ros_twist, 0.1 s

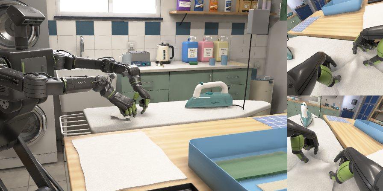R 573 141 27, 0 41 -91, 99 11 5, 21, tips 15 22 124, 15 72 125, 6 44 74, -10 41 66, -21 39 60. L 570 245 20, -13 -30 -95, -99 3 12, 17, tips 15 -24 125, 16 -70 125, 6 -43 72, -10 -40 65, -22 -39 59. Camera 1248 -1046 462, -44 87 -24, 89 45 1

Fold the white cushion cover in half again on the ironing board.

right_twist: {linear: {x: -0.001, y: -0.001, z: 0.046}, angular: {x: 0.00, y: 0.00, z: 0.00}}
right_gripper: {position: 0.021}
right_thumb: {thumb_x: 0.000, thumb_y: 0.000, thumb_z: 0.000}
right_index: {index_x: 0.000, index_y: 0.000, index_z: 0.000}
right_middle: {middle_x: 0.000, middle_y: 0.000, middle_z: 0.000}
right_ring: {ring_x: 0.000, ring_y: 0.000, ring_z: 0.000}
right_little: {little_x: 0.000, little_y: 0.000, little_z: 0.000}
left_twist: {linear: {x: 0.014, y: 0.000, z: 0.000}, angular: {x: 0.00, y: 0.00, z: 0.00}}
left_gripper: {position: 0.018}
left_thumb: {thumb_x: 0.000, thumb_y: 0.000, thumb_z: 0.000}
left_index: {index_x: 0.000, index_y: 0.000, index_z: 0.000}
left_middle: {middle_x: 0.000, middle_y: -0.004, middle_z: 0.016}
left_ring: {ring_x: 0.000, ring_y: 0.000, ring_z: 0.000}
left_little: {little_x: 0.000, little_y: 0.000, little_z: 0.000}
